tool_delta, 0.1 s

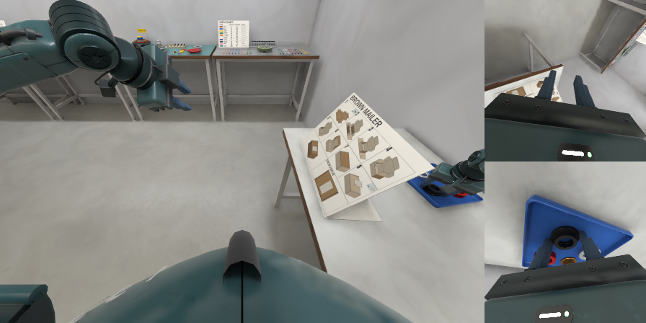R 735 509 363, 25 94 24, -70 0 72, 53. L -147 180 411, 30 69 66, -4 -68 73, 35. Base. Head 0 45. Camera 530, 0 71 71, 100 0 0

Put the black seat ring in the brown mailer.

R499500497500500500491 L500500500 B500500500
